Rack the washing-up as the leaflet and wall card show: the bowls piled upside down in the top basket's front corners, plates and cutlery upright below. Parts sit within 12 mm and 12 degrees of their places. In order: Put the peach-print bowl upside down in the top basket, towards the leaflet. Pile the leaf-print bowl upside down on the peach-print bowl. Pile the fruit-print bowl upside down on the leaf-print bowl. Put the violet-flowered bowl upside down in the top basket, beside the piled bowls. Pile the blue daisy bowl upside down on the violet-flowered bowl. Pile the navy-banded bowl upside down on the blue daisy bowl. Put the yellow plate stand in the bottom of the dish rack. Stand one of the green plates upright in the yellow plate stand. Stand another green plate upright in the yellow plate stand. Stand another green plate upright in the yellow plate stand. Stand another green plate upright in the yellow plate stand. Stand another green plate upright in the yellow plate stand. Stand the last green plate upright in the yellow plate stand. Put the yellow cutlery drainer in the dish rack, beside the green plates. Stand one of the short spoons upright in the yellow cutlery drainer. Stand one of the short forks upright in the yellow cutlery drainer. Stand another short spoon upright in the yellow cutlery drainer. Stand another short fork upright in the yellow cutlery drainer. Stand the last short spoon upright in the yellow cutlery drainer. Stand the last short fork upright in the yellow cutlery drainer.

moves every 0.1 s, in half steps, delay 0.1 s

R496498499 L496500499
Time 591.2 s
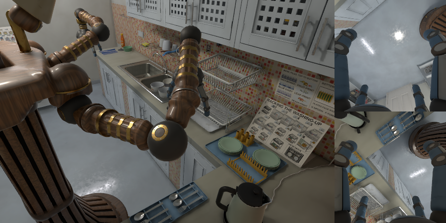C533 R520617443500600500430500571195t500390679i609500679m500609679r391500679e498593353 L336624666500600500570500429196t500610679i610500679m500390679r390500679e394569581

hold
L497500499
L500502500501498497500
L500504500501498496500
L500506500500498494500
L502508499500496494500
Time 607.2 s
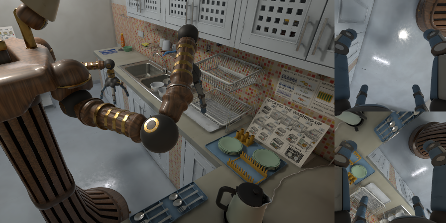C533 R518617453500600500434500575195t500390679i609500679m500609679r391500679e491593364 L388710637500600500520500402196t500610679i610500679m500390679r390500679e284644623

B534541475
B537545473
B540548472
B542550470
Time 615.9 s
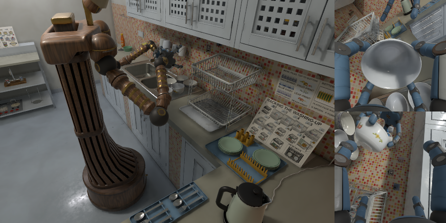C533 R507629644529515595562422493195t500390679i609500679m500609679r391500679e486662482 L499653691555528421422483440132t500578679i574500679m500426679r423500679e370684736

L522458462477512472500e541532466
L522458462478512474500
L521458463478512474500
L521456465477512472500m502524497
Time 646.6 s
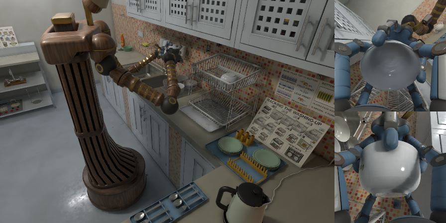C533 R515632672517516597564423502131t500406678i592500681m500556679r443502678e501658506 L508633677541481411409500458129t500573679i572499679m500424679r424498679e389696721

hold
Ri461502500 Lm498525498
L498500494500502500500
R497496499
hold
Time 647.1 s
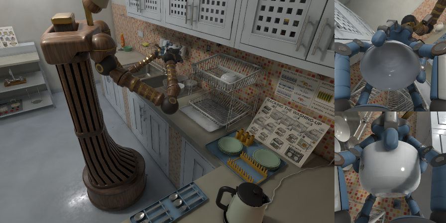C533 R515632672517517597564423502131t500406678i591501681m499557679r443502678e501658506 L508633677541481411409500459129t500573679i572499679m500424679r424498679e389696721

Ri461503500m498458484 Li476499496m498526497
hold
Rt500538499i464504500m498460485r537497487
Rt500536499i467503500m498463486r535497488
R496494499t500534500i469503501m499464487r533497489
Rt500533500i471503501m499465488r532497490
Ri473503501m499466488r532497490
R497496499t499532501m499467489r531497491
Ri474503501
Rt499531501i475503501r530497491 L497498497500500500500
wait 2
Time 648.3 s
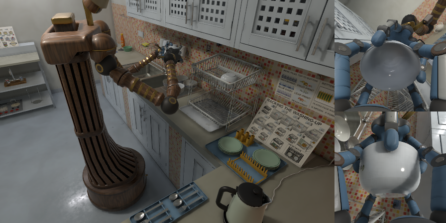C533 R514632672517517597564423502131t500406678i591502681m499557679r442502678e501658506 L508633677541481411409499458129t500573679i572499679m500424679r424498679e389696721

Rt499531500m499467489r531498490 L499498496
L499500496t500488499i479499497m499522498r520500498
Lt500495500i491499500m499509500r508500500
Rt499531501i476504501m499468489r530498491 Lt500501500i501500500m500499500r499500500
Lt500501500i501500500m500499500r499500500
Lt500502500i501500500m500499500r498500500
Rt499530501 Lt500502500i501500500m500499500r498500500
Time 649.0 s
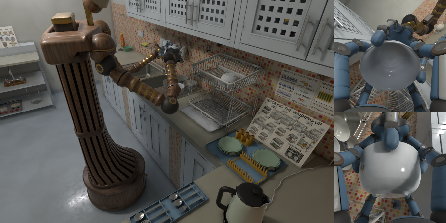C533 R514632672517516597564423502131t500407678i591503681m498558679r442503678e501658507 L508633677541481411409499459134t500575679i576498679m500422679r422498679e389696721

Lt500505500i504500500m500496500r495500500
Lt500510500i511501500m500489500r490501500
Lt500515500i519502500m500485500r486501500
Rt499529501i477502502r531498491 Lt500517500i519501500m500483500r483501500
Lt500515500i515501500m500486500r485501500
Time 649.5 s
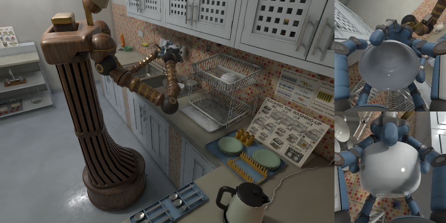C533 R514632672517516597564423502131t500407678i591504681m498558679r442503678e501658507 L508633677541481411409499459158t500588679i589500679m500410679r411499679e389696721

Rt499529501 Li507500500m500493500r492501500
Rt499529500i478502501r531498490
Rt499529500
Rt499529500r532498490
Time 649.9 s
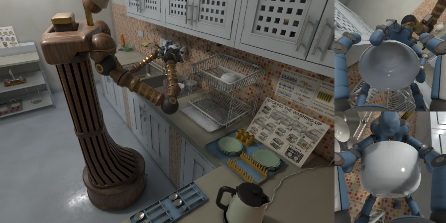C533 R514632672517516597564423502131t500407678i591504681m499558679r442503678e501658507 L508633677541481411409499459180t500599679i600500679m500400679r400500679e389696721

Rt499529501
Rt499528501
Rt499528501i478503501 L497498497
Rt499528501m500467489 L496500495
Rt498528501i479503501 L496500495
R498496494499500498500t498528501 L496500499
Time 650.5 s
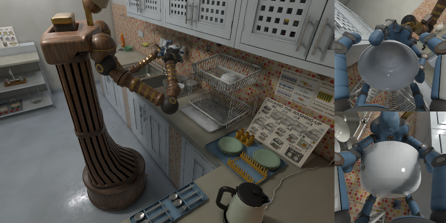C533 R514632672517516597564423502131t500408678i592504681m499559679r443504678e501658507 L508633677541481411409499459180t500600679i600500679m500400679r400500679e389696720

R502490463493502492500t498528501 L484506525503500501500
R506482423483504483500t498528501 L469514556503500503500
R520478403479506478500t498528501e503406408 L472526559507498508500
R534480400476506475500t498528501i479503502e497392405 L489536545514494516500t500501500i501500500m500499500
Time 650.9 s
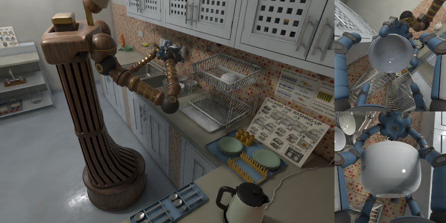C533 R517629658522524595555417508131t500408678i592504681m499559679r443504678e501647493 L504637686542484411410498457180t500600679i600500679m500400679r400500679e385696722

R547486402473506474500t498528501e489390410 L502544529519490523500e479474535
R554490404473506474500t498528501r532498490e480392416 L510546522522488524500e479472537
R553492406474506475500t498528501e473398425 L512546521522488526500
R549490408474506475500t498528501i479503502e467404433 L512544521522488526500r499500500
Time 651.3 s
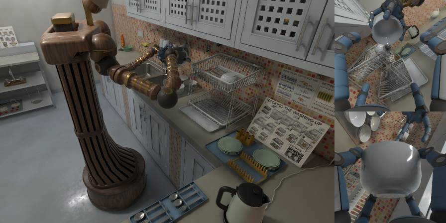C533 R529628637533536587538410523131t500408678i592504681m500559679r443504678e496625474 L506649693551506414415488449182t500601679i601500679m500399679r400500679e380691729

R548488408473506474500t498528501e464406441 L511544517522488526500
R550488409473508474500t498528501e462412443 L511546517523488528500
R552484409475508473500t498528501m498466489e458418449 L511546519525488527500
R552482409475506473500t498528501i479504502e452422456 L511544519524486525500t500501500i501500500m500499500r499500500
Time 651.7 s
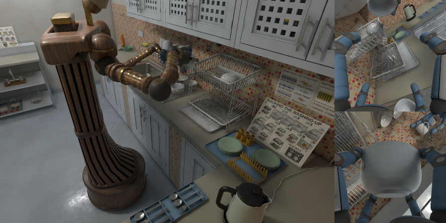C533 R541626616546544578520410539131t500408678i593504681m500559679r444504678e486606460 L509660697554530422423481439182t500601679i601500679m500399679r399500679e378683736

R551484405473506474500t498528501e451428458 L511544517522486526500
R549490406474508475500t498528501e453446464 L512548517522488526500
R549486408475508473500t498528501e455450470 L515544518524488525500
R550492409475508473500t498528501e457456475 L515548518522488526500t500501500i501500500m500499500
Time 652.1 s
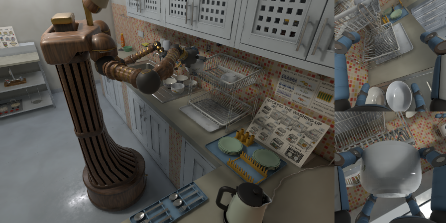C533 R553623595559547566504417555131t500408678i593504681m500559679r444504678e474593451 L512672702553553434433478429184t500602679i602500679m500398679r398500679e379675744

R550488409475508473500t498528501i480504501e458460477 L516544520522488526500
R547486406475508473500t498528501e455468476 L514544521522486526500
R547488406475508473500t498528501 L513542519522486526500
R546492409476508475500t498528501m497466489 L511544517522488526500i501500500r499500500
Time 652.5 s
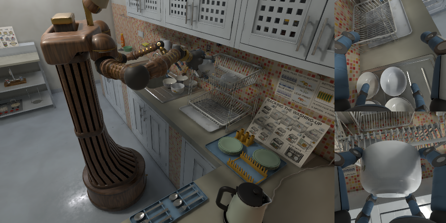C533 R565621574572544554490430571131t500408678i593504680m500559679r444504678e463586445 L516683707546573449446478419186t500603679i603500679m500397679r398500679e385665750

R531496440484506485500t498528501 L511546517522488526500
R510498479t498528501i480504502 L512548517522488526500
Rt498528501 L512546517522488526500
R495496504500502500500t498527501 L513544519524488525500t500501500m500499500r499500500e558454507
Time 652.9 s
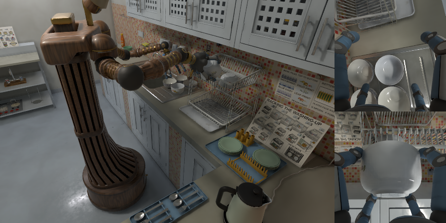C533 R570621566576543549487436576131t500408678i593504680m500559679r444505678e460586443 L519695711533588466457482411186t500603679i604500679m500397679r397500679e395656752

Rt498527501 L512546517524488525500e562456501
Rt498527501i480505502 L512548517522486526500e567464492
Rt498527501m496466489 L514548516522486526500e572468487
Rt498527501 L516548514522488526500t500501500i501500500m500499500e576472481
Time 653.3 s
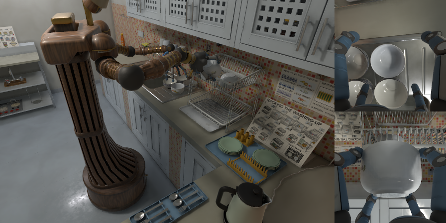C533 R570621566576543548488436576131t500408678i593504680m500559679r444505678e460586443 L522706716516597484470490405189t500604679i604500679m500396679r396500679e409648751

Rt498527501 L515546518522488526500e576474475
Rt498527501 L515544522522488524500e576476470
Rt498527501 L508526516516492515500
Rt498527501 L501508504
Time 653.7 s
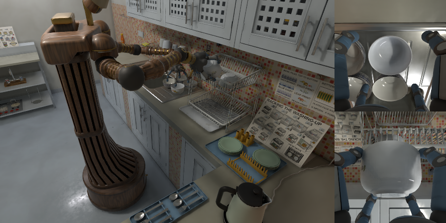C533 R570621566576543548488436576131t500408678i593505680m500559679r444504678e460586443 L525715720500600499478499402191t500605679i605500679m500395679r396500679e423643746

Rt498527501
Rt498527501
Rt498527501
Rt498527501
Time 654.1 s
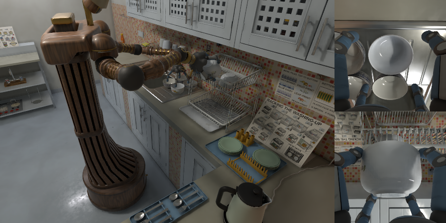C533 R570621566576543548488436576131t500408678i593505680m500559679r444504678e460586443 L524715720500600500479500402191t500605679i605500679m500395679r396500679e423643746

Rt498527501 L498500501
Rt498527501 L498502501
Rt498527501
Rt498527501
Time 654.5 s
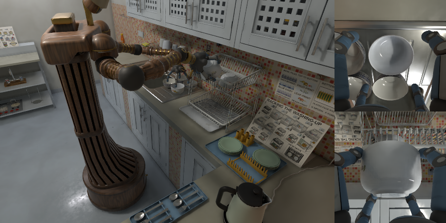C533 R570621566576543548488436576131t500408678i593505680m500559679r444504678e460586443 L525716720500600500478500402191t500605679i605500679m500395679r396500679e423643746

Rt498527501m495466489
Rt498527501
R512498509501500497500t498527501 L498504501t500495500i495500500m500505500r504500500
R544500529504500492500t498527501i481504502r530498491 L498520501t500494500r505500500
R573502548507500489500t498527501e579558542 L498536501t500491500i491500500m500509500r508500500
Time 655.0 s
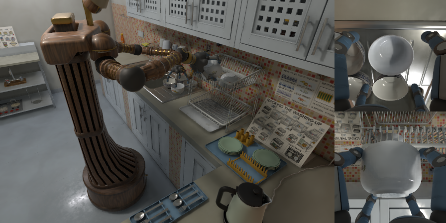C533 R575621569577540549486435575131t500408678i593505680m500559679r444504678e465590445 L524718721500600500478500402183t500601679i601500679m500399679r399500679e423645746

R584498555509500488500t498527501e582554551 L501544497t500497500i495500500m500505500r504500500
R583492553507500489500t498527501r531498490e577552553 L501544497t500495500i492500500m500508500r507500500
R575490549505500490500t498527501e572542557 L497542499t500493500i495500500m500505500r504500500
R566492548t498527501e566522559 L495534498t500499500i495500500m500505500r504500500
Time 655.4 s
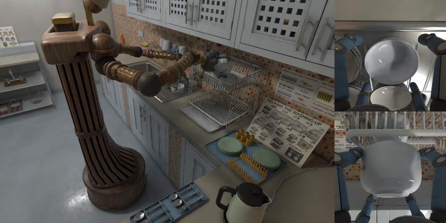C533 R594620580580532551481433572131t500408678i593505680m500559679r444505678e481600456 L525728720500600500478500402167t500594679i593500679m500407679r406500679e423649743

R558498543500500500500t498527501e560502559 L496514499t500499500i495500500m500505500r504500500
R552506537498502505500t498527501e550478554 Lt500499500i495500500m500505500r504500500
R542516527493502509500t498527501e543458555 L497498503500502500500t500497500i495500500m500505500r504500500
R531526521488500515500t498527501 Lt500496500i495500500m500505500r504500500
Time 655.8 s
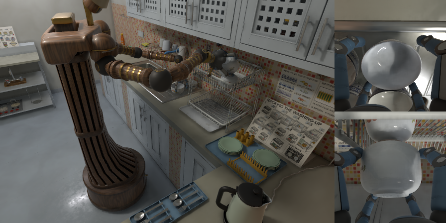C533 R607623588579536550483434573131t500408678i593505680m500559679r444505678e491596467 L525730720500600500478500402160t500591679i587500679m500412679r410500679e423650743

R523528517486500520500t498527501m495465488 Lt500496500i495500500m500505500r504500500
R518532515484500525500t498527501 L496496501t500496500i495500500m500505500r505500500
R513536512482502528500t499527501 Lt500496500i495500500m500505500r505500500
R508538510482502528500t498527501 L496498501t500496500i495500500m500505500r505500500
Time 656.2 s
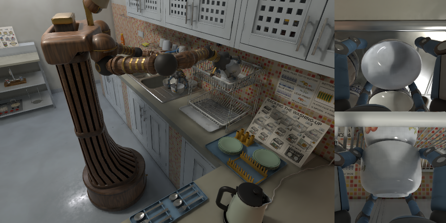C533 R612632592570555545495441580131t500408678i593505680m499558679r444505678e496580479 L525730720500600500478500403149t500587679i582500679m500418679r415500679e423650743

R506540511481500528500t498527501r531499490e532466569 Lt500496500i495500500m500505500r505500500
R508538510481500528500t498527501e534482571 Lt500496500i495500500m500505500r505500500
R508536510482500526500t498527501i481503502e535500568 L500498500t500496500i495500500m500505500r505500500
R506534511485500523500t498527501m496466489 Lt500496500i495500500m500505500r505500500
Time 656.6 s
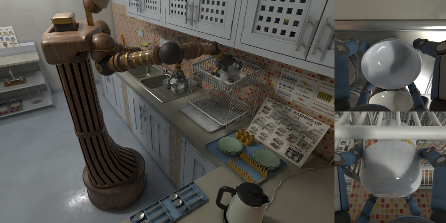C533 R614642594557574536506452588131t500408678i593505680m499558679r444505678e502575492 L525730720500600500478500403139t500582679i576500679m500423679r421500679e423650743

R503532509488500519500t498527501 Lt500496500i495500500m500505500r505500500
R501528508490500514500t498527501m496465488 Lt500496500i495500500m500505500r500499500
R499520504493500509500t498527501 Lt500500499i499500500m500501500r501500500
R498512501t498527501m497466489 Lt500495500i492500500m500508500r509500500
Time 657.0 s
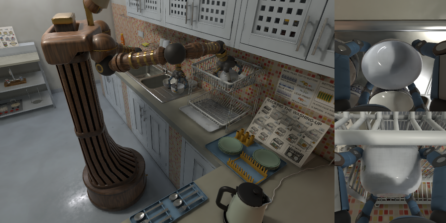C533 R615649595548582531510460591131t500408678i593505680m499558679r444505678e507579499 L525730720500600500478500403134t500580679i574500679m500426679r421500679e423650743

R497504499t498527501 Lt500488500i483500498m500518498r519500499
Rt498527501 Lt500482500i475500497m500525497r527500498
Rt498527501 Lt500483499
Rt498527501 Li475500497
Rt498527501
Rt498527501 Lr525501497
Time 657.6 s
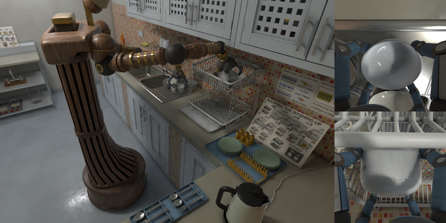C533 R615650595548583530511460591131t500409678i593506680m499559679r444505678e507579500 L525730720500600500478500403130t500577679i572500679m500428679r423499679e423650743

Rt498527501i480502502 L497494499
Rt498527501
Rt498527501
Rt498527501
Rt498527501
R497496499t498527501 L497496499
Rt498527501
Rt498527501
Rt498527501
Rt498525502i481501502m498468490r530499491
R497500499t499512501i491501501m499484496r515499496 L497478499
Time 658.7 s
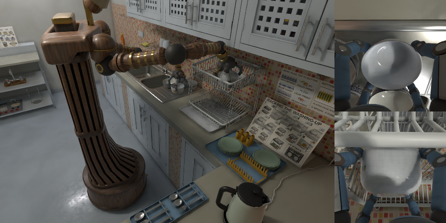C533 R615650595548583530511460591131t500408678i593505680m499559679r444505678e507579500 L525730720500600500478500403130t500577679i572500679m500428679r423499679e423650743

R499502498t500499500i500501500m500500501r500500501 L498450501
Ri501500500m500501500r499500500 L498432501
R499500498t500498500i501500500m500501500r498500500 L499428498e511468507
Rt500498500i502500501m500501500r498500500 L501430496e511466507
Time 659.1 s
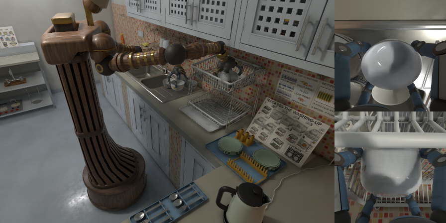C533 R615650595548582530511460591135t500406678i595505680m499561679r442506679e507579500 L525717721500600500478500403130t500577679i572500679m500428679r423500679e423645746

R497500499t500497500i503500501m500502500r497499500 L499430496499500498500e505468509
R492486496504500494500t500496500i511498500m500514500r487497500 L495434491494502494500e491480512
R484464491510502486500t500493501i512496499m501528499r476496500 L491438486490506489500e479492514
R476448487513500478500t500492501i510496498m501534499r467496500 L486444479485510482500m499524496r525502497e466506517
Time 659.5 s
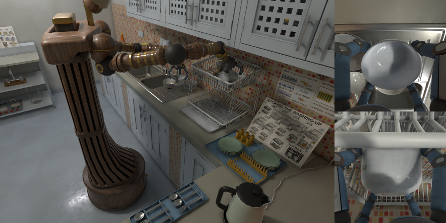C533 R614647594552579533509457590152t500401678i605504680m499573680r431503679e505577496 L525703719505600496475497403130t500577679i572499679m500428679r423499679e420640749

R476442487516500473500t500488501i504497499m501531499r465497500 L485446476481512477500e453518517
R476440487518500472500t500494500i502498499 L483450476478512474500e448526515
R476444485518498474500t500496500m500509500r487499499 L485452478478512474500
R470450481517498477500t500501500 L485454478478512474500
